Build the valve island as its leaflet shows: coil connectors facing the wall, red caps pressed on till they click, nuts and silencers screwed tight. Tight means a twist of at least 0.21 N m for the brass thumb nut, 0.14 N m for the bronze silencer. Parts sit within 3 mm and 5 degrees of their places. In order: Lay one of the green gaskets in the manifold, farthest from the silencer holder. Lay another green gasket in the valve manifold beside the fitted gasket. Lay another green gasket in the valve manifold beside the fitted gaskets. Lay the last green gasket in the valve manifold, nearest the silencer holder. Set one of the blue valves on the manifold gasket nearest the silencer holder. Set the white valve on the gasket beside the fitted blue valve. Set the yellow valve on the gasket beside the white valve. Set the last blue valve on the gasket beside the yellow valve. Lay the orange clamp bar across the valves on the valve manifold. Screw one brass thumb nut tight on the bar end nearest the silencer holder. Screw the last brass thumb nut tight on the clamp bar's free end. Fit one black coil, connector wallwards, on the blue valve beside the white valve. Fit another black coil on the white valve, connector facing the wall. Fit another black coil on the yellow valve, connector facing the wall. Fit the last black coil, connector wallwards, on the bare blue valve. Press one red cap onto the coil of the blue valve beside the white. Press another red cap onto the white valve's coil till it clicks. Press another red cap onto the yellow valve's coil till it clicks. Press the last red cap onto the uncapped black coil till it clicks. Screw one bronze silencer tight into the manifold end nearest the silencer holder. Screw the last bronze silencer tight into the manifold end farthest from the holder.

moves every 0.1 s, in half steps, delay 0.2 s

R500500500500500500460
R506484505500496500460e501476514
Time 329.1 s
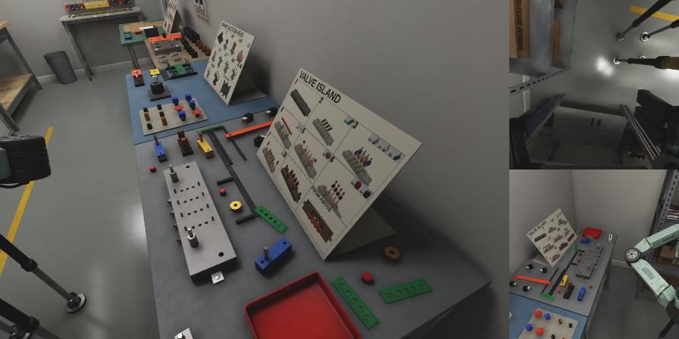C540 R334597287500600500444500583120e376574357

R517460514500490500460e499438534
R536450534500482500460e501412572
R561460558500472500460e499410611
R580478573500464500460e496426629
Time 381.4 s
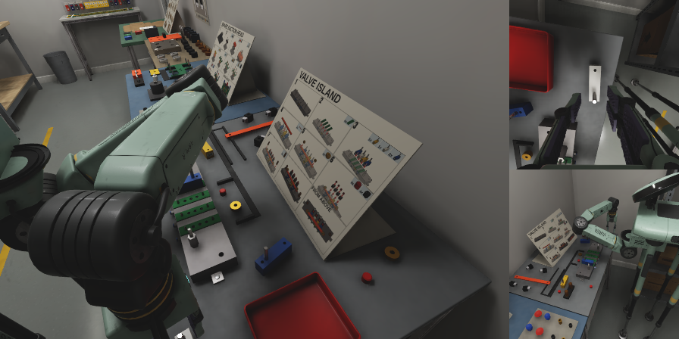C540 R470604281499600501415499448042e472553371

hold
hold
hold
R500520500
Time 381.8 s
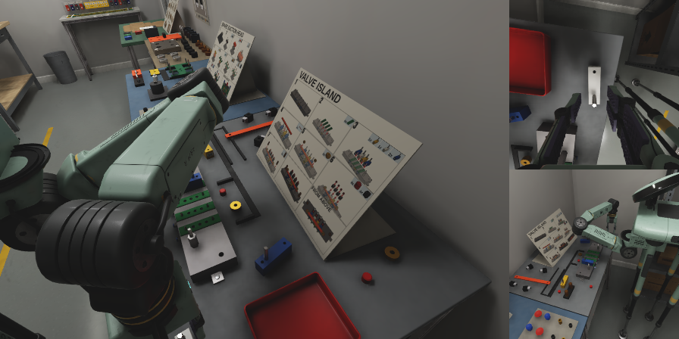C540 R470605281500600500414500448042e472553371

R500542500
R501554498
R500556497
R498548499
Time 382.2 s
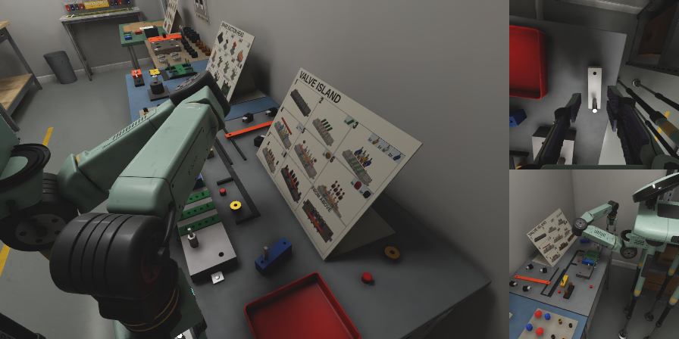C540 R470612281500600500414500448042e473556371

R500536500
R500524500
R500516500
R500508500
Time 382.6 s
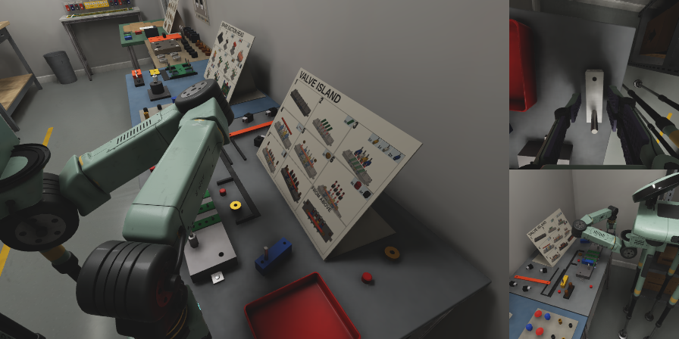C540 R470620281499600500414500448042e474559371

hold
hold
R500500500501500498481
hold
R500500500500500500500
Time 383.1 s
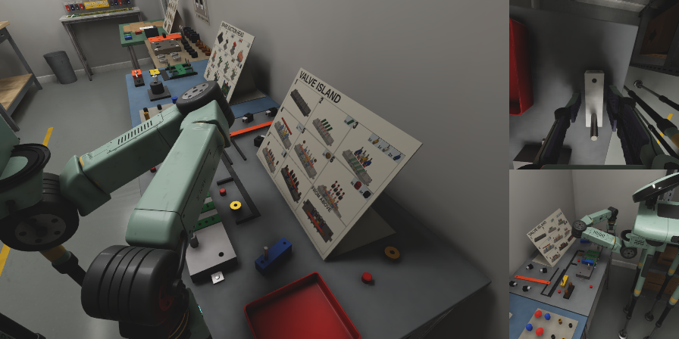C540 R470621281500600500414500448042e475560371

hold
hold
hold
R500500500500500500495
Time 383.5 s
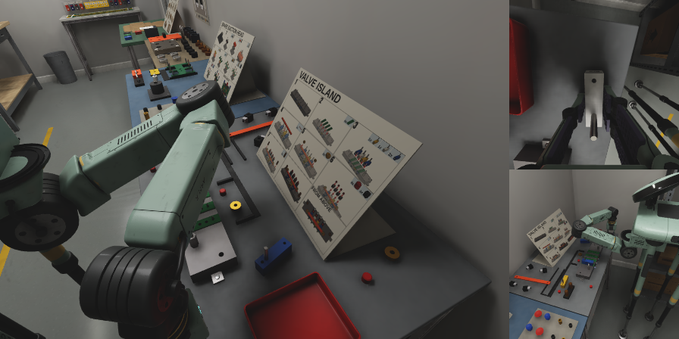C540 R470621281500600500414500448026e475559371

hold
hold
hold
hold
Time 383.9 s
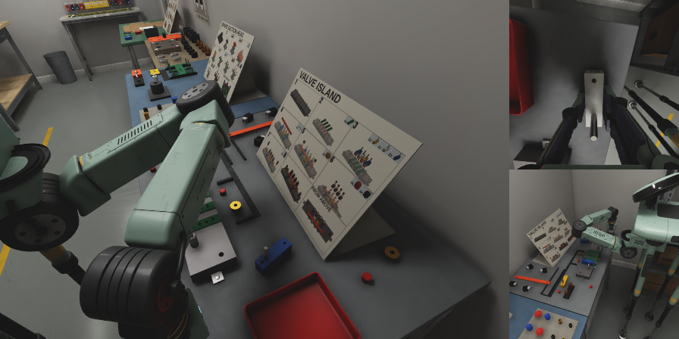C540 R470621281500600500414500448026e475559371

R499470504500504500500
R498440511500512500500e491488511
R496416529500530500500
R492410549500546500500
R488418572500554500500
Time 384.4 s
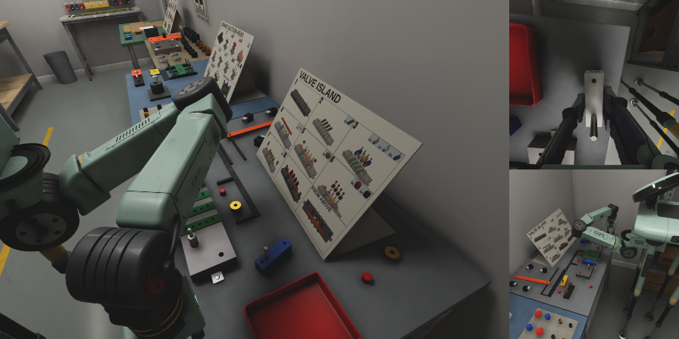C540 R469608285500600500407500462026e472557374

R486434592502558501500e444500576
R484454603502556501500e419488589
R480468610503556500500e401488594
R479480615503556500500e383490594
